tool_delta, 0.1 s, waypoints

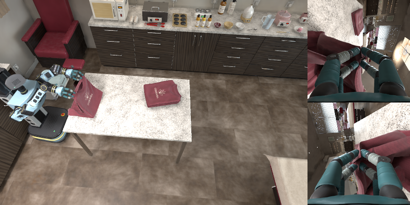R -672 1254 921, 93 34 -13, -34 94 7, 0, tips 18 -5 131, 19 10 132, -19 7 131, -19 -9 132. L -644 1255 1125, 93 34 -13, 33 -94 -7, 0, tips 19 11 129, 19 -5 127, -19 -8 128, -19 10 129. Base. Camera 1540, 1 83 56, 100 -1 0

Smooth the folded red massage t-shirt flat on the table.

R500500501500500500500t500524486i500466478m500468478r500533477 L500500500500500500499t499483491i500521487m500524485r500473483 B499500500
